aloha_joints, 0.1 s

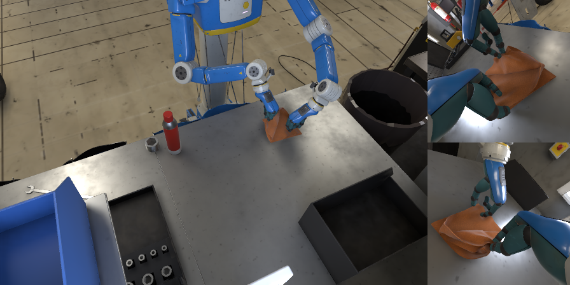R joints 25 17 -35 105 6 -84 40, 555 -46 53, 1 0 -100, 100 9 0, 0, tips 15 37 125, 17 52 126, 7 45 63. L joints 53 22 -44 54 82 -71 -67, 627 50 18, 0 7 -100, 2 100 7, 17, tips 15 -24 124, 15 -69 125, 6 -43 74. Torso joints 721. Base. Camera 1188 -585 999, -53 24 -82, 41 91 -1
[0.927, 0.391, -0.773, 0.940, 1.428, -1.232, -1.162, 0.17, 0.015, -0.024, 0.124, 0.015, -0.069, 0.125, 0.006, -0.043, 0.074, 0.436, 0.301, -0.611, 1.835, 0.099, -1.470, 0.701, 0.00, 0.015, 0.037, 0.125, 0.017, 0.052, 0.126, 0.007, 0.045, 0.063, 0.721, 0.000, 0.000, 0.000]

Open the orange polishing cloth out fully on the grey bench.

[0.927, 0.387, -0.774, 0.933, 1.427, -1.229, -1.166, 0.17, 0.015, -0.024, 0.125, 0.015, -0.069, 0.126, 0.006, -0.043, 0.074, 0.402, 0.324, -0.608, 1.874, 0.100, -1.468, 0.699, 0.00, 0.016, 0.053, 0.120, 0.019, 0.037, 0.120, 0.007, 0.045, 0.063, 0.721, 0.000, 0.000, 0.000]
